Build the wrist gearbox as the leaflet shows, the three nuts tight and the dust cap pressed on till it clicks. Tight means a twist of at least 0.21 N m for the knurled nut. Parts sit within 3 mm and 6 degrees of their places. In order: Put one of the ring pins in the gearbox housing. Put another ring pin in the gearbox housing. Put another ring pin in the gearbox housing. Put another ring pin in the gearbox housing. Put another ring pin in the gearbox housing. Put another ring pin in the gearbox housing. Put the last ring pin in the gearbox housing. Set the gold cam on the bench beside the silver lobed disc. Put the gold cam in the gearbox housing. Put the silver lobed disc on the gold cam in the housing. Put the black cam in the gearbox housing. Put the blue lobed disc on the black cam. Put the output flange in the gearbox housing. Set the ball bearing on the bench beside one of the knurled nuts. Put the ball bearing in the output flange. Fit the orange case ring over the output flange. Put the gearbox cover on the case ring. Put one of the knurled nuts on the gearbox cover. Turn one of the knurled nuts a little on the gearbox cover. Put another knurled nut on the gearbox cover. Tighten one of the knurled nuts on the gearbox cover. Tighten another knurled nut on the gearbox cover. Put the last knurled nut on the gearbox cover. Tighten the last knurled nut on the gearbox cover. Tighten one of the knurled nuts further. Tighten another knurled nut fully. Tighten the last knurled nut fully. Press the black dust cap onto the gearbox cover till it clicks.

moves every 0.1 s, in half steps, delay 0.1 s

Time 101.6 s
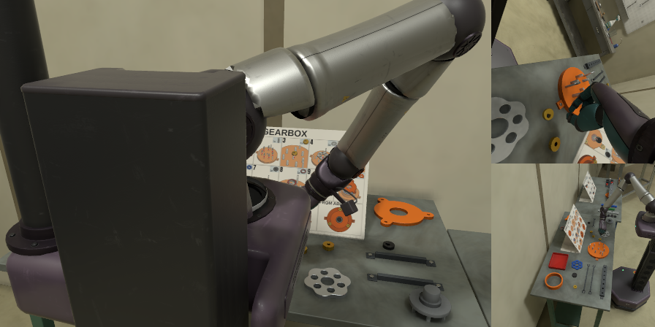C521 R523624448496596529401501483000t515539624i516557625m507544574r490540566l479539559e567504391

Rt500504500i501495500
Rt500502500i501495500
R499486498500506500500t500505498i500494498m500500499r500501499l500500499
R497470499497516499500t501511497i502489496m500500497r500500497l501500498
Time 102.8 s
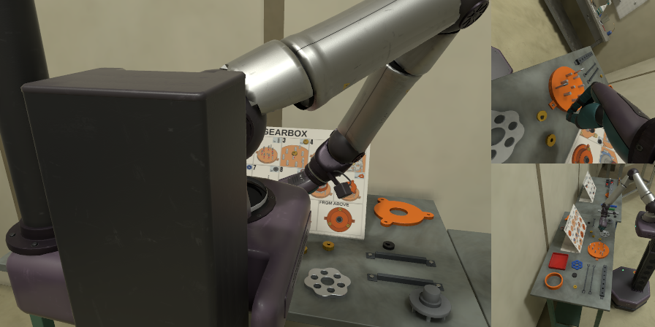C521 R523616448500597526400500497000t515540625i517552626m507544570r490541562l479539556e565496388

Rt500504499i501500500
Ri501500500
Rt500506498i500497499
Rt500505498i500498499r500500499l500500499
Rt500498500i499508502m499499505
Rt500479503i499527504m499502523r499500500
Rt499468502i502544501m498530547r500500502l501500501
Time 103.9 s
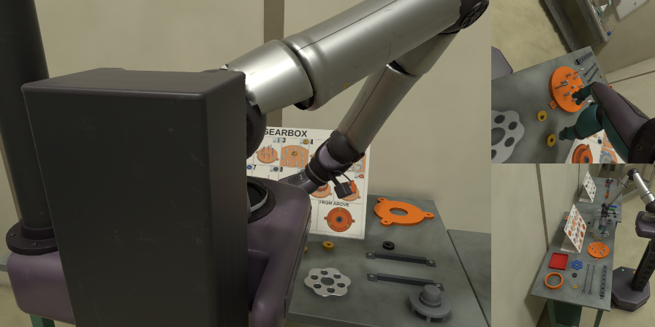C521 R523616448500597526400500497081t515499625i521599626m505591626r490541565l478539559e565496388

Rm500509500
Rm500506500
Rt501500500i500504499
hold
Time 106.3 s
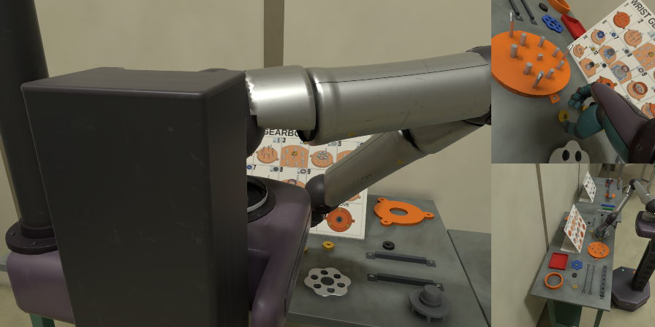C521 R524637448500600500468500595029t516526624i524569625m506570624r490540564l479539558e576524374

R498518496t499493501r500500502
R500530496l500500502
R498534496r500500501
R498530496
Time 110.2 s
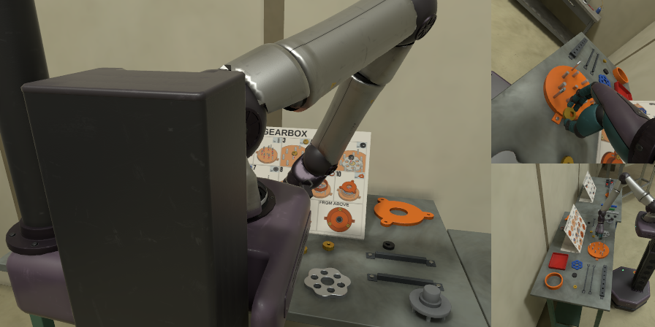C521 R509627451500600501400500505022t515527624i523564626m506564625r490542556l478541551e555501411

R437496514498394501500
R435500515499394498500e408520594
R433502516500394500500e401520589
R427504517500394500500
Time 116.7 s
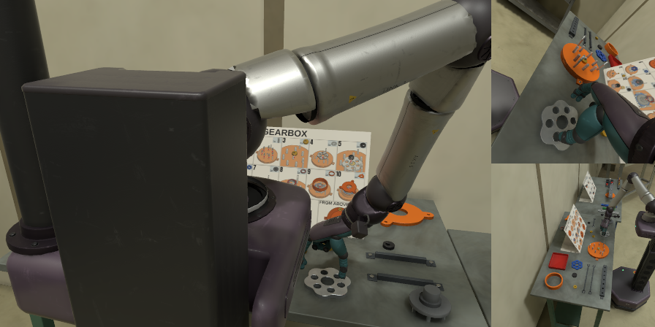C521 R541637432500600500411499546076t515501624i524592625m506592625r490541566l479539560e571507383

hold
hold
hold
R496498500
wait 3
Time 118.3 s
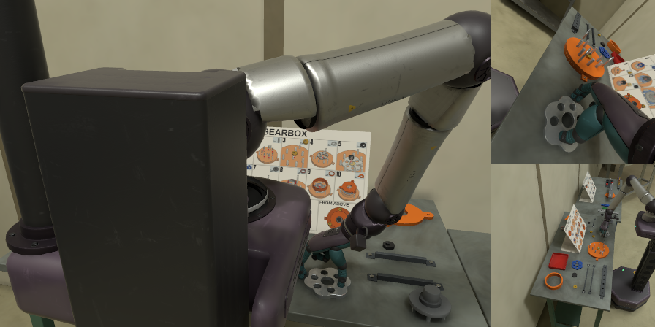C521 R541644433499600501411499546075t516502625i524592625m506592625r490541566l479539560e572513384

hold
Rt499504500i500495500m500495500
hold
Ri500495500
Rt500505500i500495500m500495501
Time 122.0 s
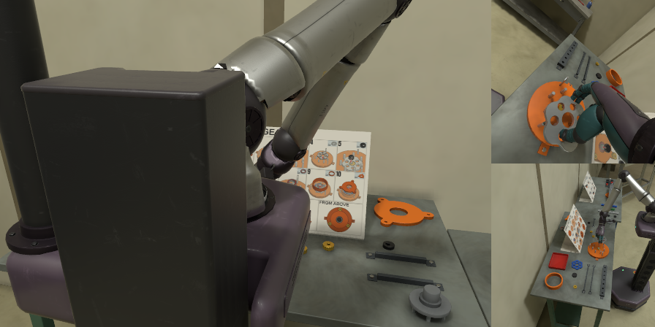C521 R492619454499600499404500529064t515506624i523585625m506585625r490542556l478541552e549494413

R454550515500496500500
R482534503
hold
R499504498
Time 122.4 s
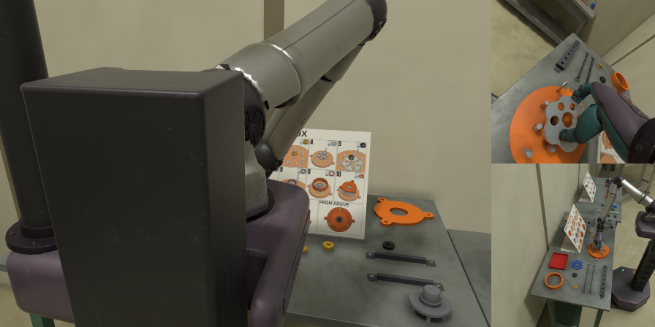C521 R482628458500600499403500526064t515506624i523585625m506585625r490542556l478541552e545502422

hold
hold
hold
hold
R501496497
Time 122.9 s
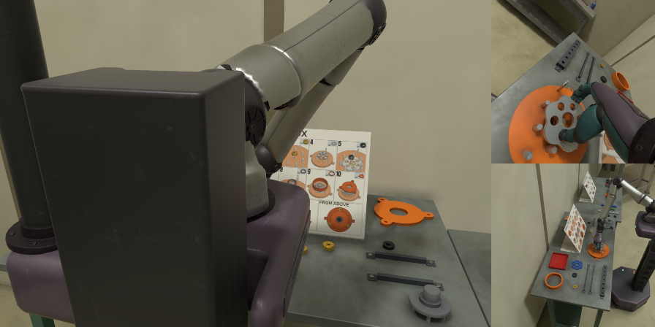C521 R482629458500600500403500526064t515506624i523585625m506585625r490542556l478541552e545503422

R503496497
hold
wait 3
R501498497
R501502497500498500500
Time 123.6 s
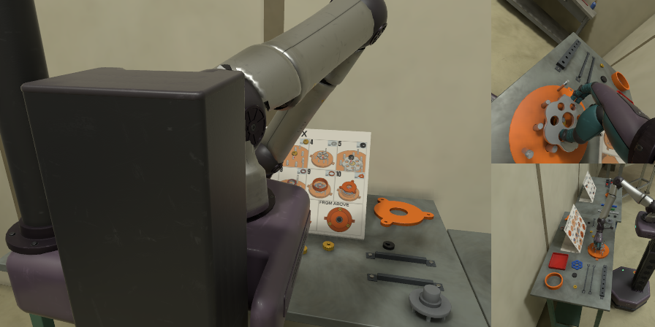C521 R482629458499600500403500526064t515506624i523585625m506585625r490542556l478541552e545503422

R501506497
R499508498
R499510498
R499510498
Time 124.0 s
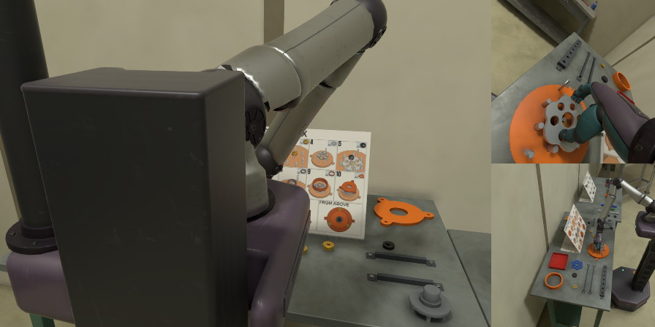C521 R482630458499600499403499525064t515506624i523585625m506585625r490542556l478541552e546505423

R501510497
R501510497
R501510497
R499510498
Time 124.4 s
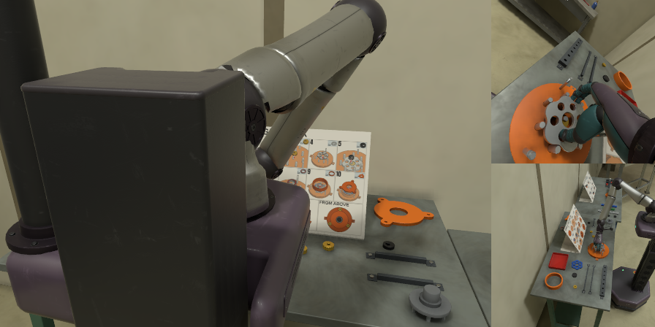C521 R482633458499600499403500525064t515506624i523585625m506585625r490542556l478541552e546507423

R499508498
R499508498
R501508497
R501510497
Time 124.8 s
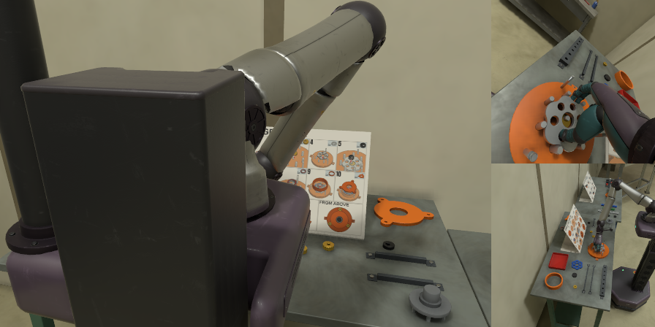C521 R482635458499600499403500525064t515506624i523585625m506585625r490542556l478541552e546509424

R501510497
R499510498
R499510498t501532496i501484499r500501500l500501499
R499510498
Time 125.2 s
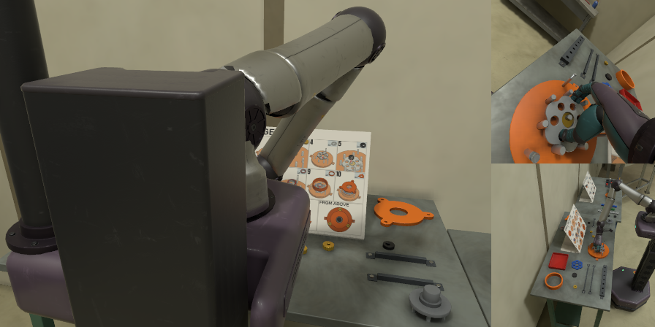C521 R482637458499600499403499525064t515506624i523584625m506585625r490542556l478542551e546512424

R501508497
hold
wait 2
R501502497t501517499i500492500m499492499
Rt501500500i500499500m500499500
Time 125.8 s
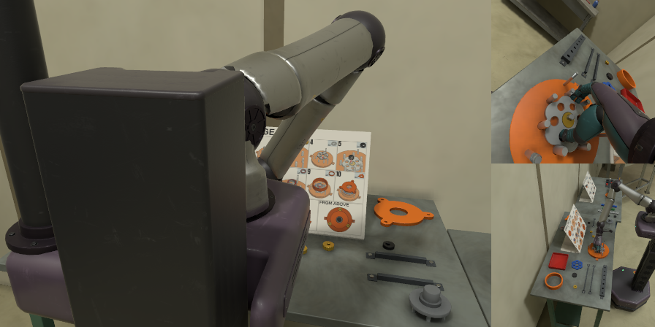C521 R482638458499600499403500525064t515505624i524585625m507585625r490543556l478542551e547513424

Rt500498500i500502500m500502500
Rt500496500i500504500m500504500
Rt500496500i500507500m500506500r500499502l500499501
Ri500507500m500506501r500500504l501497503
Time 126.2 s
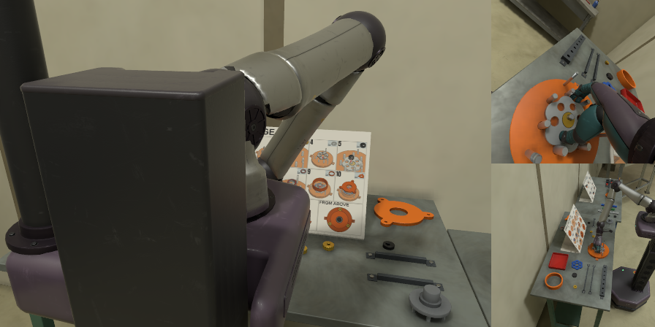C521 R482638458499600500403499525070t515502624i524587625m507588625r490543556l478542551e547513424

Ri499506500m500506501r500499503l501498506
Ri499501500m499505501r500498506l501499504
R502486499i500499500r500498505l500500502
R502460499500502500500i500498500r500499505l500500502e491458495
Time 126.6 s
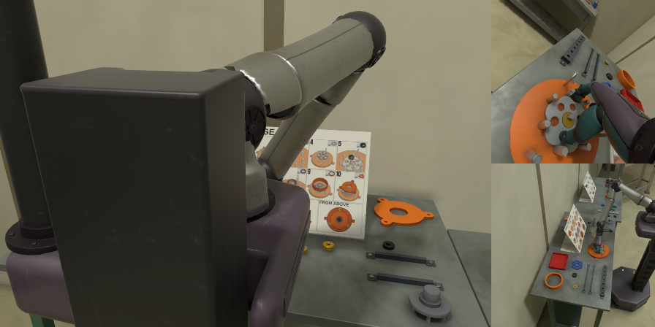C521 R482638458499600500403499525076t515502625i524594626m506592625r490541562l478540556e547513424

R518428501502508499500t500510500i500490500m500489500r500500503l501499504
R544406501500518500500i500488500m500489500
R578406503500528500500t500511500i500489500m500489500
R605420507500536500500t500510500i500489500m500488500
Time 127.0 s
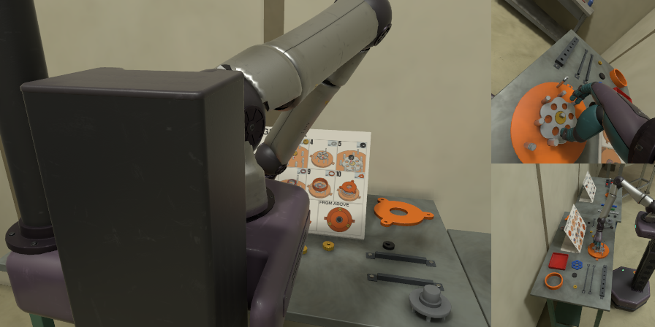C521 R486627459499600500405499531058t515510625i524583626m506585626r490540566l479539560e547504421

R626440509500542500500t500510500i500495500m500489500
R635458509500544500500i500495500m500494500
R641470509500548500500t500503500i500497500m500497500
R642480510500550500500t501504499i500495499m500496499
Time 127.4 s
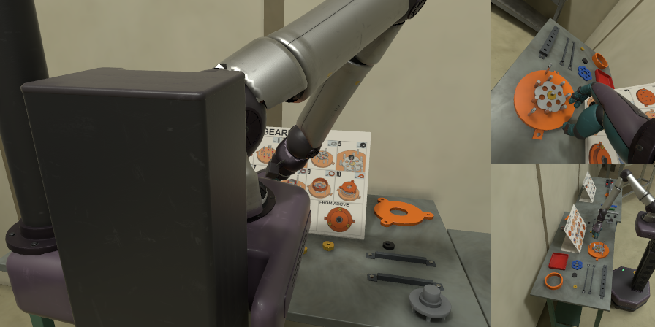C521 R509617461499600500417499555038t515520625i524574626m506574626r490540566l479539560e556492403

R644486512499552498500t501514496i499491498m500491497r500500497l500500498e528488440
R644492512499554498500t500499500i501500500m501500500r500500501l500501500e525494448
R644496510499554498500t499496501i500503501r500500501e523500453
R644498510502554499500m500505501l500500501e523506457
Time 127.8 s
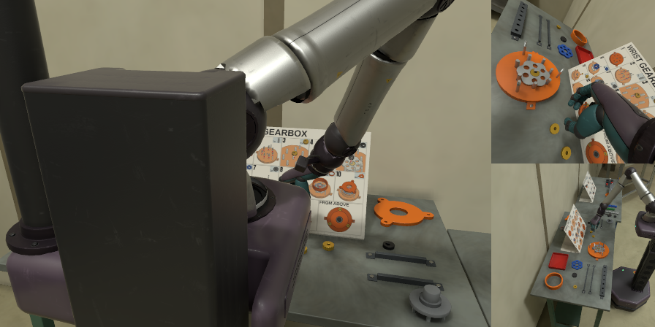C521 R530615463500600500434500575029t515526623i524570625m506569625r490540565l479539559e560491396

R644502510502554499500e520510465
R644506510502554499500t500499500e518514475
R644512510499552498500e517520484
R642516510499552498500e516526491
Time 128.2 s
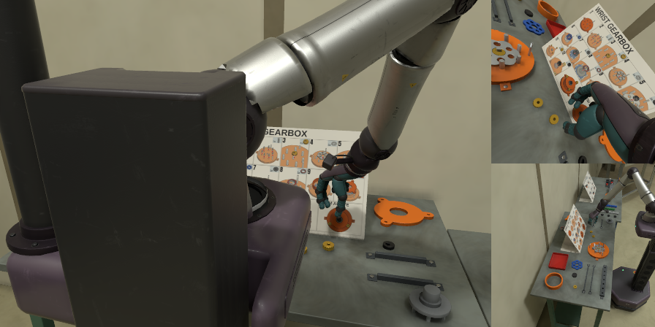C521 R554616465500600500460500592036t515521624i523573626m506573625r490540566l478539560e563492389

R640524511499550498500e517536499
R637534510500548500500e517546508
R628552510502542499500e519562514
R613574510501538497500e521580517
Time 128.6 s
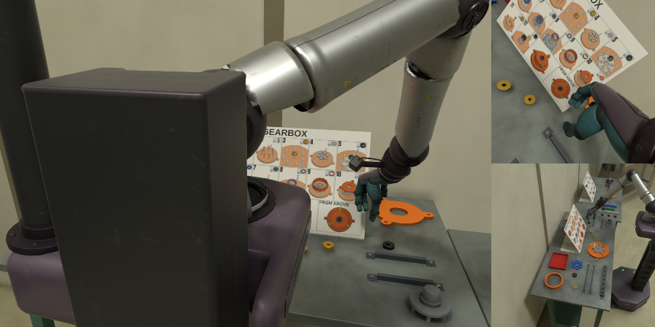C521 R578620467500600500488500599037t515521624i523573626m506573625r490540566l478539560e566498389

R586584506501532497500
R554582503499524498500
R523564499499516498500
hold
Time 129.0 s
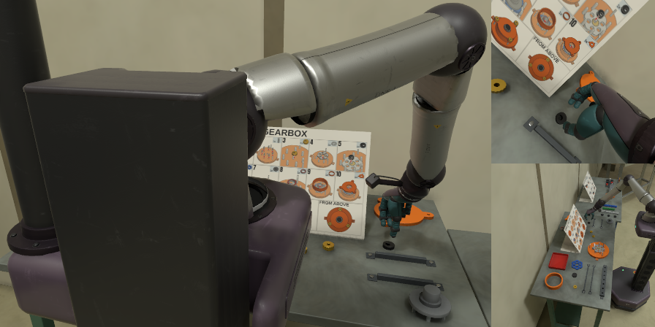C521 R592635468500600499506501600037t515521624i523573626m506573625r490540566l478539560e569513392

R499514498
hold
R497500499
hold
hold
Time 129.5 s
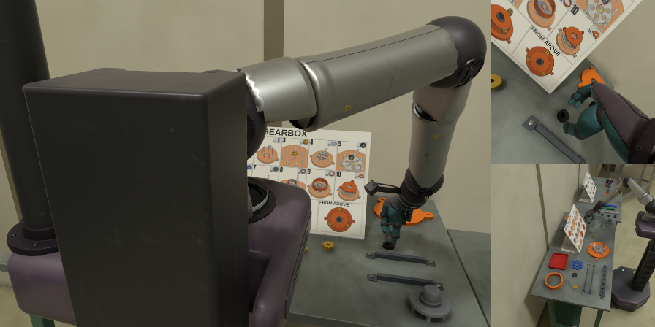C521 R592637468500600499508500600037t515521624i523573626m506573625r490540566l478539560e570515392

hold
R496498500
R496498500
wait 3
R497512497503500501500
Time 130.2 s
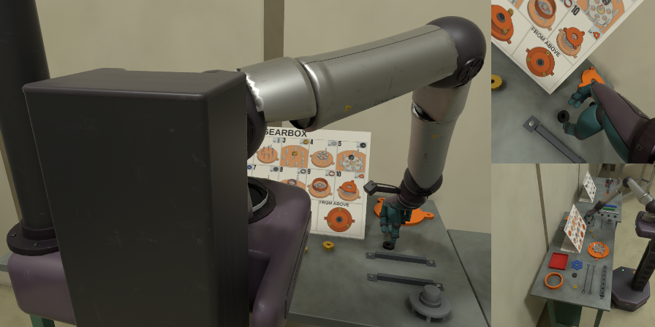C521 R592637468500600499508500600037t515521624i523573626m506573625r490540566l478539560e570515392

R498524496
R498534496
R499532498
R497526499
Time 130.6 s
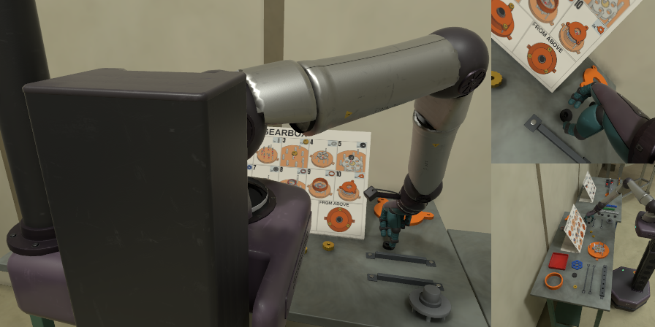C521 R592642468500600500508500600037t515521624i523573626m506573625r490540566l478539560e571520391

R499518498
R499510498
hold
hold
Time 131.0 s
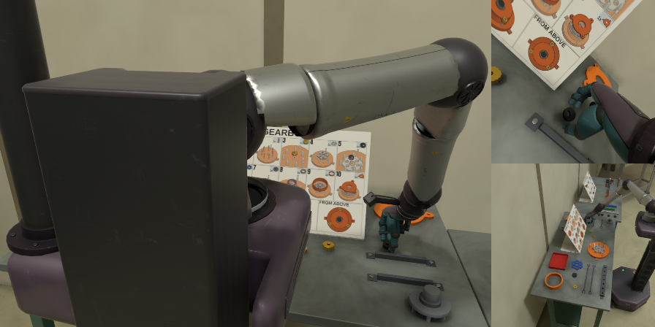C521 R592644468500600501508499600037t515521624i523573626m506573625r490540566l478539560e571522391

Rt500505500i500494500m500496500
hold
Ri500494500m500496500
Rt500505500i500494500m500496501
Rt500505500i500494500m500496501
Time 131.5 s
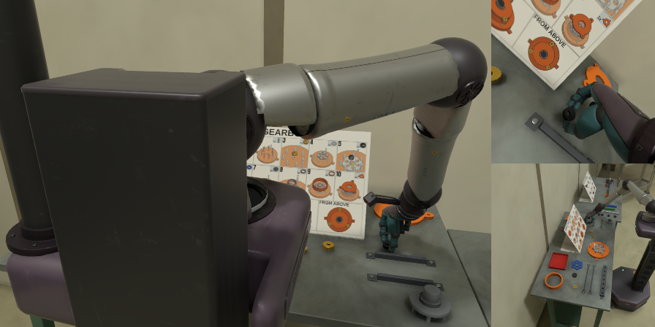C521 R592644468500600500508500600030t515523625i523567626m506569625r490540566l478539560e571522391

Rt500506500i500494500m500495500
Rt500502499i500498499m500494499
R497504497i500499499m500494499
Rt500504499i500496499m500499500
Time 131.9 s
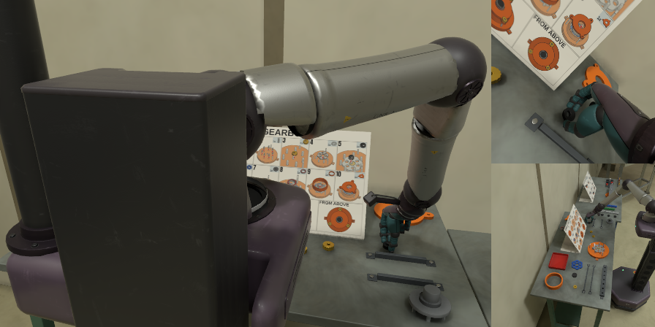C521 R592644468500600500508500600025t515524625i524564626m506564626r490540566l478539560e571522391

Rt501511498i499493499m500498499r500500499l500500499
Rt501518497i499491498m500495498r500500497l501500497
Rt502522495i498490497m500493497
Rt502520495r500500497l501501497
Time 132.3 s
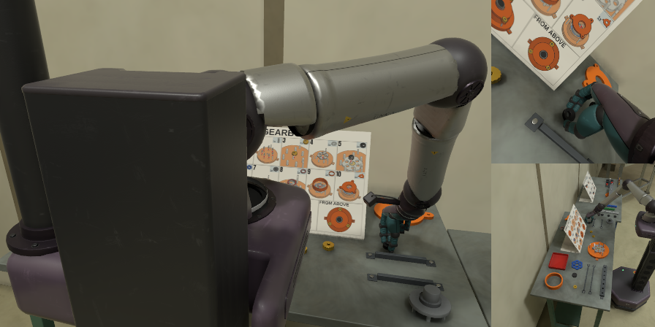C521 R592644468500600501508499600023t515525625i524562626m506563625r490540564l479539558e571522391

Ri498489497m500492497r500500497l501501497
Rr500500497
Rr500500497l500500498
hold
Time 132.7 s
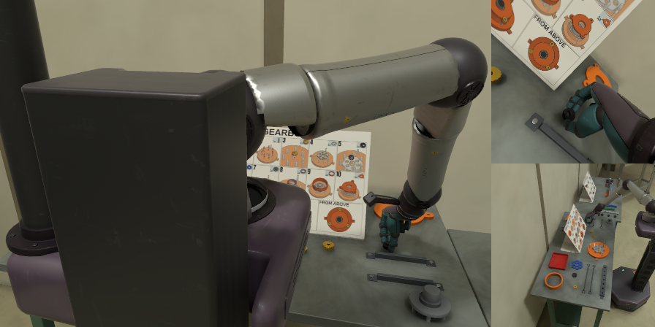C521 R592644468500600501508499600022t515525625i524562626m507563625r490540561l479540555e571522391

Rr500501497l500500498
hold
R494492496500496500500
R489470496500488500500r500501498l500501499
R468446496500472500500
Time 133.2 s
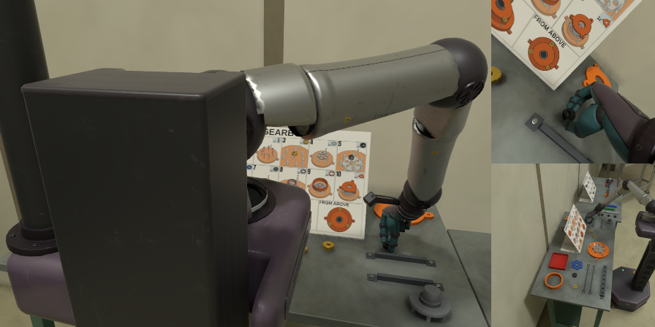C521 R592643468500600500507500600022t515525625i524562626m507563625r490541558l479540552e571521391

R439426494500452500500
R402428490500432500500m499492496r499501499l500501499
R377440488500418500500e482442514
R363456485500406500500e479456527
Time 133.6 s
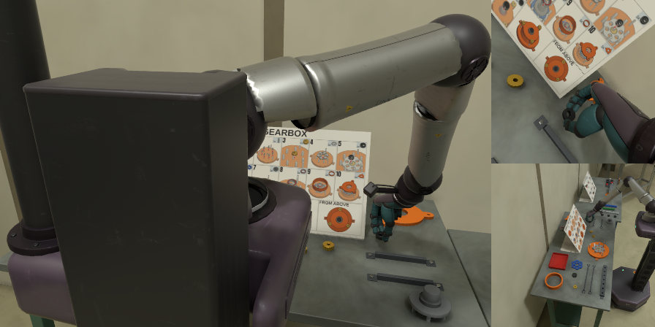C521 R584634467500600501484499599022t515525625i524562626m506563625r490542556l478541551e570513390

R357468486498398501500e473466542
R354478485498394501500e468476553
R354484485498390501500
R354490485498388501500
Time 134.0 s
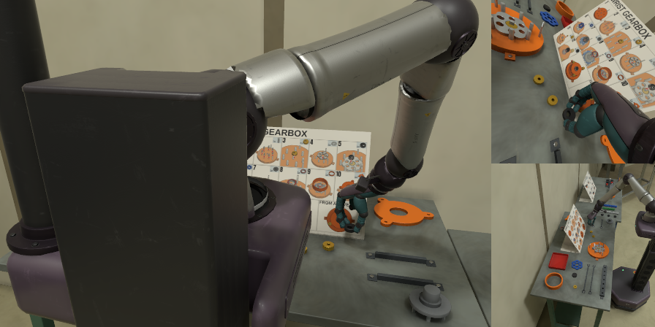C521 R558627465500600500429500571022t515525625i524562626m506562625r490542556l478542551e565506398

R357494486498386501500
R358496485498386501500
R357498486498386501500
R356500484500386500500
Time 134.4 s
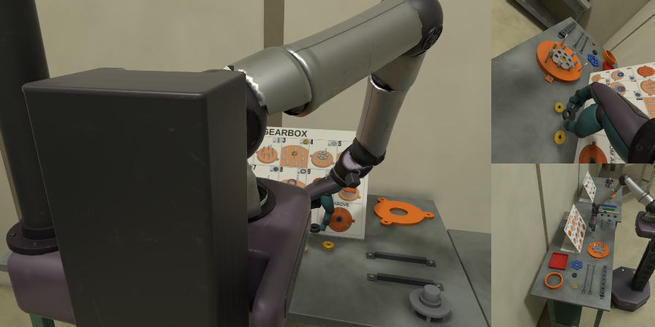C521 R538627463500600500402500522022t515525625i524562626m506562625r490542556l478542551e559505407

R354500485500388500500
R354502485500392500500
R354502485498398501500e394508592
R354504485498406501500e387510586
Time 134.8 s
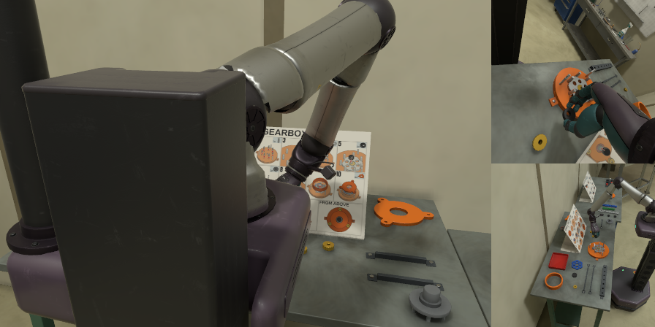C521 R511627461500600501412501452022t515525625i524562626m506562625r490542556l478542551e542506426

R356506484498414501500
R374512485500428500500
R403520487500448500500
R440522491500468500500
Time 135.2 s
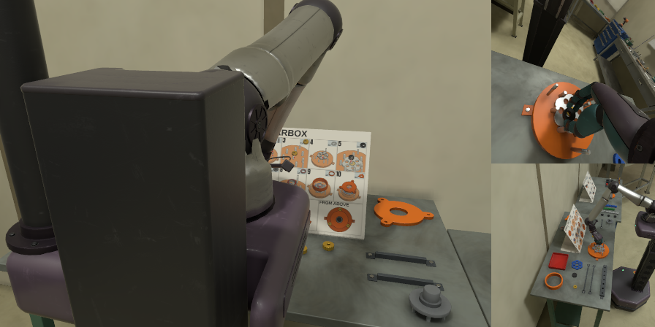C521 R488629459500600500444500417022t515525625i524562626m506562625r490542556l478542551e525508437

Ri498489496m500493498r500501500
hold
hold
hold
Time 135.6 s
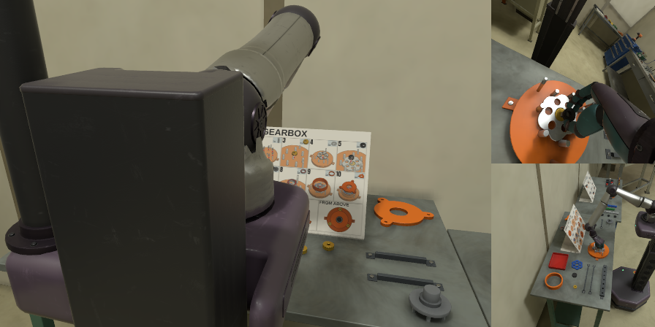C521 R483631458500600500453500412022t515525625i524562626m506563625r490543556l478542551e521510439

hold
hold
R503500497
R505500496
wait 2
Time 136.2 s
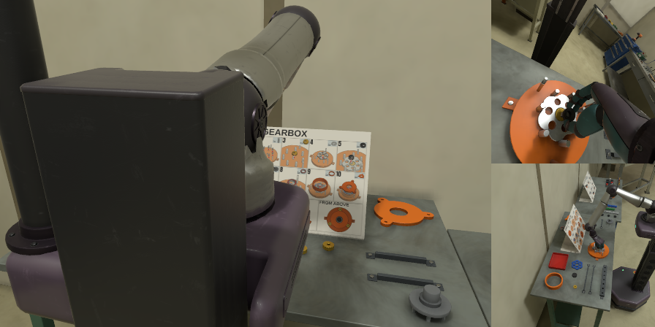C521 R483631458500600500453500412022t515525625i524562626m506563625r490543556l478542551e522510439

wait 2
R501500497
R500504496
R499508494
R500510496
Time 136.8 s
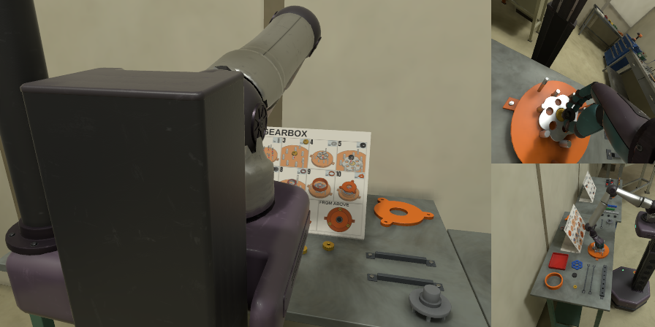C521 R483632458500600500453500412022t515525625i524562626m506563625r490543556l478542551e522510439

R500512496
R501512497
R501514497
R501514497
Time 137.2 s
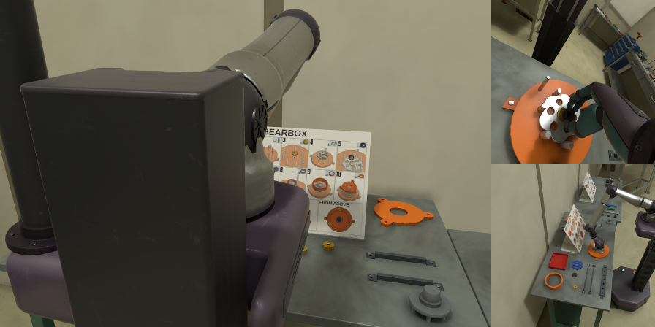C521 R483634457500600500453500412022t515525625i524562626m506563625r490543556l478542551e522512439

R501512497
hold
hold
hold
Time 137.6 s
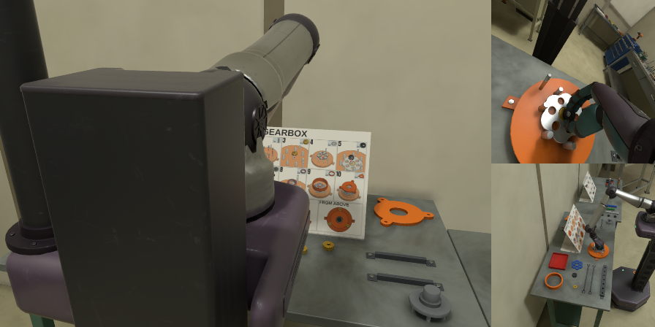C521 R483636457500600500453500412022t515525625i524562626m506562625r490543556l478542551e521514440

R501498497
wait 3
Rt502513497i499493498m500495498
Rt500503500i500498500m500499500
Rt500498500i500502500m500502500
Rt500497500i500504500m500504500
Rt500494499i500509499m500508499r500500501l500500501
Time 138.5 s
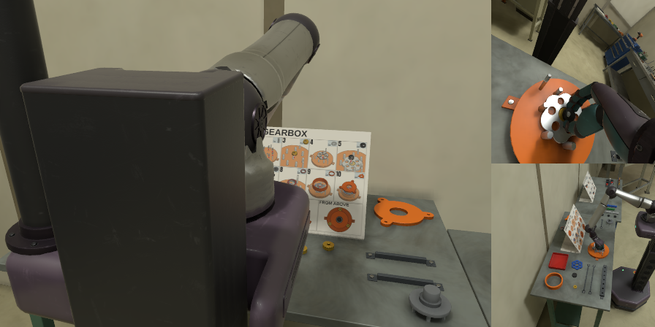C521 R483635457500600500453500412027t515523625i524564626m506565626r490543556l478542551e521513440

Ri499509500m500508500r500497503l500498504
Rt500499500i499506500m500505500r500498506l500499503
Rt500502500i500502500r500500504l501498505
R501492497t500503500r500500503l500500503
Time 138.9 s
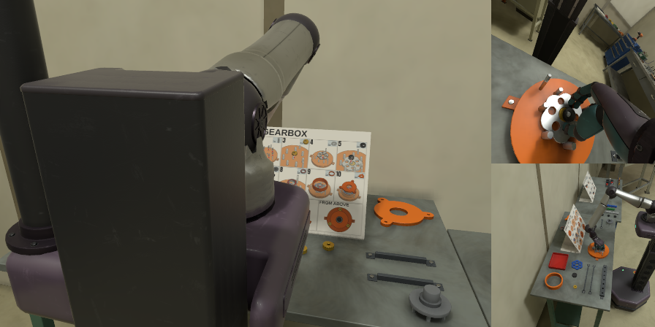C521 R483636457500600500453500412037t515520624i524573626m506572625r490541561l478540555e521513440

R500472500500502500500i500499500r500500502l500500503
R494450507500508500500t500493500i500508500m500509500r500500502l500500502
R475434528500518500500t500480500i500520500m500520500r500500502
R456434554500530500500t500478500i500522500m500522500r500500502l501500501
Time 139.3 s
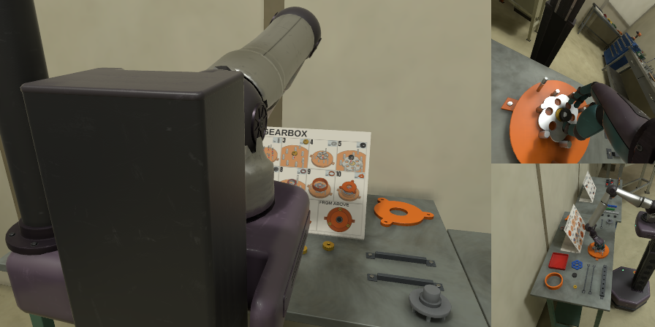C521 R482629459500600500449500414052t515514625i524581626m506581626r490541564l478540558e522509438

R436446578500542500500r500500502l501500501
R426462591500550500500
R421476595500556500500r500499501l500499501
R418486597501558502500r500499501l500499501
